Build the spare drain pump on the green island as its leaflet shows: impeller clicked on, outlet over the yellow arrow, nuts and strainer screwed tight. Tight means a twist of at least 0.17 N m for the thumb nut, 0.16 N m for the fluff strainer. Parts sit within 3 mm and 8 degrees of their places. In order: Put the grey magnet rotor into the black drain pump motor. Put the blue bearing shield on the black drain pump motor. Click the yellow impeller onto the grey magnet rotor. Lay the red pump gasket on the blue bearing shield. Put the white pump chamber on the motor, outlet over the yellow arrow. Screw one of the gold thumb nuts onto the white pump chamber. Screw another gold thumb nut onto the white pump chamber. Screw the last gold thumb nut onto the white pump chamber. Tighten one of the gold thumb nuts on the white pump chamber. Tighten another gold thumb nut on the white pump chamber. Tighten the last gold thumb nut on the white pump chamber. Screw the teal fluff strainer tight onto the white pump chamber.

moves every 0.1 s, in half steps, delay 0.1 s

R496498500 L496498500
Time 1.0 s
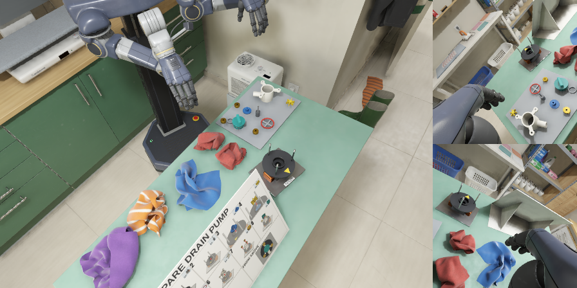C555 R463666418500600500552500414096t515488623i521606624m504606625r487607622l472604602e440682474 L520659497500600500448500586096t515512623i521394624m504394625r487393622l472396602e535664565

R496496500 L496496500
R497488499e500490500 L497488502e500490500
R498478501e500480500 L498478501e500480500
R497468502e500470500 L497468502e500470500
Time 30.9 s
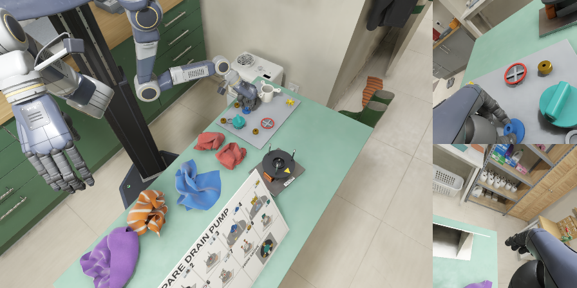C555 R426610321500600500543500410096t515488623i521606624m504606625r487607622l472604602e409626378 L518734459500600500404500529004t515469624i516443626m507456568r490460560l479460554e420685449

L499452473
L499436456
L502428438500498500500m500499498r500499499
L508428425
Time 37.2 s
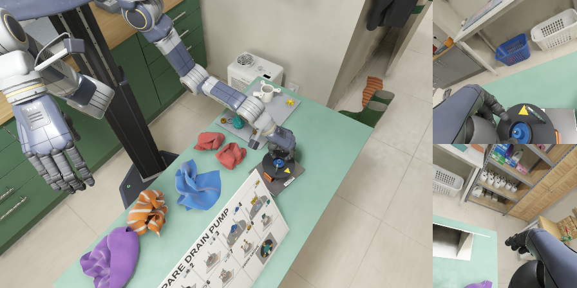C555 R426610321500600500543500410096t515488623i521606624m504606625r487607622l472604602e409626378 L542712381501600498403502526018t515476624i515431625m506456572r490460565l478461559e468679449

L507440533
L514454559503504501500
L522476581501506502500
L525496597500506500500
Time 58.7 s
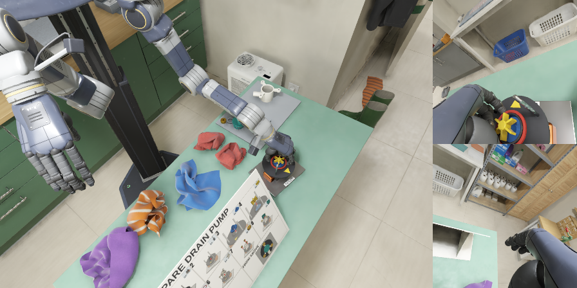C555 R426610321500600500543500410096t515488623i521606624m504606625r487607622l472604602e409626378 L542722381500600500403500526038t515489625i515418626m506456566r490459559l478459554e466680449

Li500496500m500500501r500500501l500500501
Lm500501504r500500502l500501502
Lm500501505r500500504l501502503
Lm500500505l501501504
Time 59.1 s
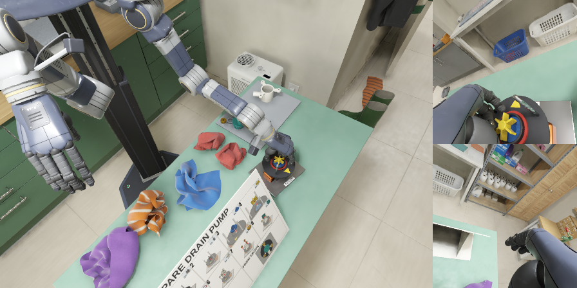C555 R426610321500600500543500410096t515488623i521606624m504606625r487607622l472604602e409626378 L542721381500600500403500526043t515493625i515414626m506456569r490459560l478460555e466680449

Lm500500504r500500503l501501503
Lr500500502
Lr500500502l500500502
hold
L498494501t500502500i500498500r500501501
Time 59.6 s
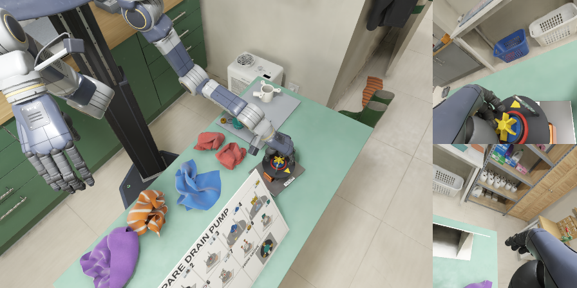C555 R426610321500600500543500410096t515488623i521606624m504606625r487607622l472604602e409626378 L542721381500600500403500526043t515493625i515413626m506457574r490459565l479461559e466680449

L498486501r500501501
L498472501t500504500i500496500
L498458501
L497444503500502500500
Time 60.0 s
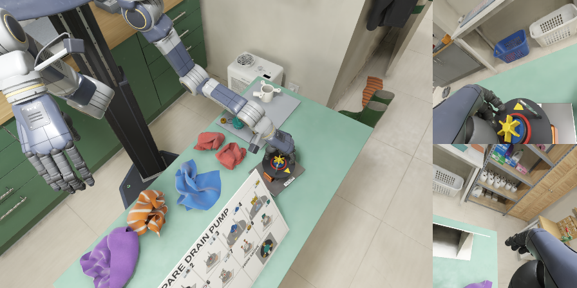C555 R426610321500600500543500410096t515488623i521606624m504606625r487607622l472604602e409626378 L542717381500600500403500526047t515496625i515410626m506457574r490460566l478461560e467680449

L498434505
L498434513500506500500
L497440528500512500500e513496514
L497452547500520500500
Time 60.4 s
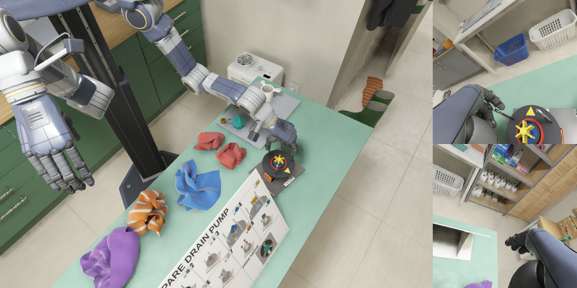C555 R426610321500600500543500410096t515488623i521606624m504606625r487607622l472604602e409626378 L542704383500600500404500529049t515497625i515409626m506457574r490460566l478461560e469679448

L497468565500528500500
L497482577500534500500
L497490584501536502500
L498496585501536502500
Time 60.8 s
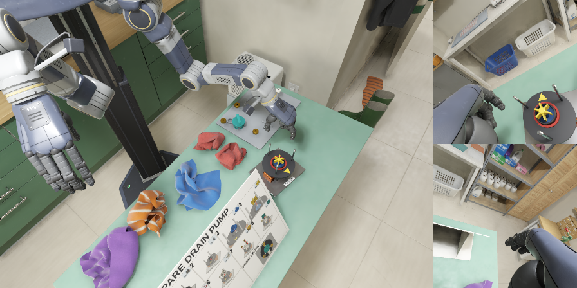C555 R426610321500600500543500410096t515488623i521606624m504606625r487607622l472604602e409626378 L542698398500600500413500550049t515497625i515409626m506457574r490460566l478461560e466680456

L499500587500536500500
L497502588500538500500
L497502588500538500500
L499504587500536500500
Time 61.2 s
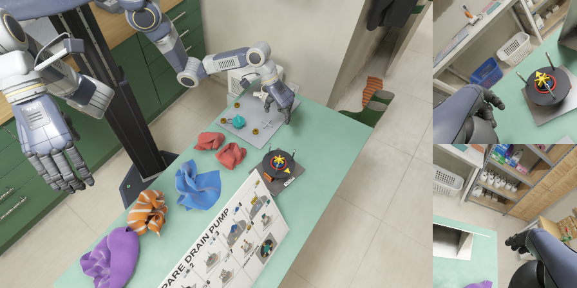C555 R426610321500600500543500410096t515488623i521606624m504606625r487607622l472604602e409626378 L542698417500600500431500572049t515497625i515409626m506457574r490460566l478461560e462682462

L499506587502536499500e511490532
L497508588502538499500
L497510588500538500500
L499510587500536500500
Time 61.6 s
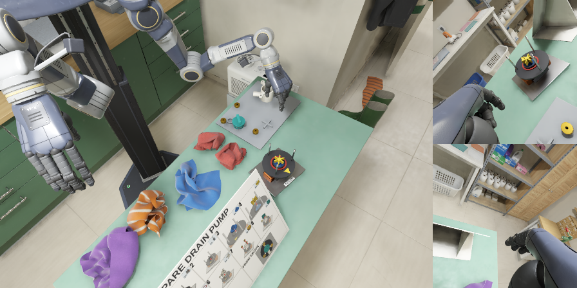C555 R426610321500600500543500410096t515488623i521606624m504606625r487607622l472604602e409626378 L542700437500600500454500589049t515497625i515409626m506457574r490460566l478461560e463680468

L498512585500536500500
L498516585500538500500
L498518585500538500500
L497522584502536499500
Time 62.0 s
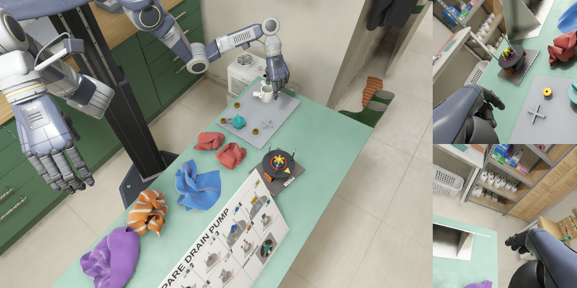C555 R426610321500600500543500410096t515488623i521606624m504606625r487607622l472604602e409626378 L542704456500600499481501598049t515497625i515409626m506457574r490460566l478461560e468676475

L497526582502536499500
L496530573500534500500
L497532558500530500500
L498528543502524499500
